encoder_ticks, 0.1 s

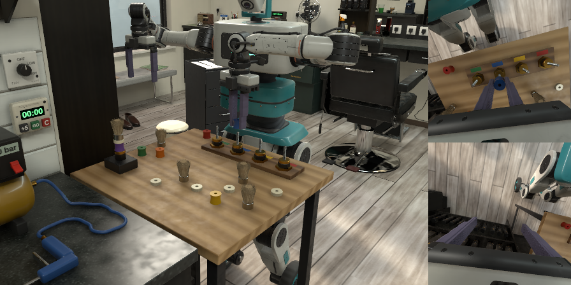R joints 115 100 -86 129 -74 115 -148, 256 -422 180, 0 0 -100, 0 100 0, 128. L joints 103 38 -93 122 101 -89 74, 353 121 117, 0 0 -100, 17 99 0, 31. Torso joints 356. Base. Camera 1379 803 542, -74 -56 -37, -61 80 0
3360,3186,1072,3516,1205,3357,368,128,3219,2482,993,3438,3199,1034,2889,31,356,0,0,2048

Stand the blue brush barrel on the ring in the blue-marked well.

3360,3187,1072,3517,1205,3358,369,128,3207,2481,986,3442,3188,1040,2893,0,356,0,0,2048
